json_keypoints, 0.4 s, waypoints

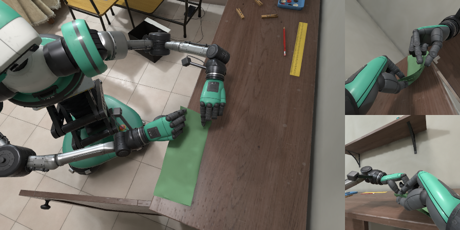R 471 410 862, -27 91 -31, 57 41 71, 0, tips 16 36 125, 17 50 125, 6 44 69, -10 41 61, -21 40 55. L 523 464 837, 43 -31 -84, -68 51 -53, 0, tips 15 -39 125, 16 -52 126, 6 -44 67, -10 -40 60, -21 -40 54. Camera 780 285 1454, -46 14 -88, 42 90 -8
{"right": {"points": [503.2, 300.7, 899.5, 465.3, 406.0, 855.1, 476.7, 414.2, 869.4], "thumb": [15.6, 36.0, 124.6], "index": [17.2, 50.4, 125.2], "middle": [6.3, 43.6, 68.6], "ring": [-10.4, 40.8, 60.7], "little": [-21.5, 40.2, 55.0]}, "left": {"points": [471.5, 501.3, 938.5, 516.7, 468.7, 831.8, 530.2, 458.6, 842.5], "thumb": [14.7, -38.5, 125.1], "index": [16.5, -52.1, 125.7], "middle": [6.5, -43.6, 66.8], "ring": [-9.6, -40.5, 59.9], "little": [-21.2, -40.5, 53.9]}}

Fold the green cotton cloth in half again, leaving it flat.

{"right": {"points": [502.8, 300.7, 900.3, 464.9, 406.1, 855.9, 476.4, 414.3, 870.1], "thumb": [14.8, 41.5, 123.5], "index": [18.2, 45.4, 124.1], "middle": [6.3, 43.6, 68.5], "ring": [-10.6, 40.9, 60.4], "little": [-21.0, 40.2, 55.0]}, "left": {"thumb": [15.8, -48.1, 121.7], "index": [17.6, -44.1, 123.0], "middle": [6.5, -44.0, 66.2], "ring": [-10.6, -41.7, 58.7], "little": [-20.9, -41.0, 53.3]}}
